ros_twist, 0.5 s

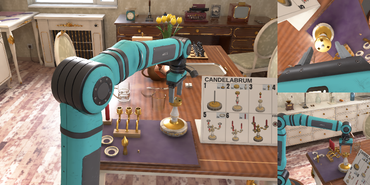R 442 -512 192, -1 0 -100, -61 79 0, 74. Camera -440 -2 730, 83 -31 -46, -35 -94 0

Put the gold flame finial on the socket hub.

twist: {linear: {x: -0.063, y: 0.196, z: 0.017}, angular: {x: 0.01, y: -0.01, z: 0.03}}
gripper: {position: 0.046}
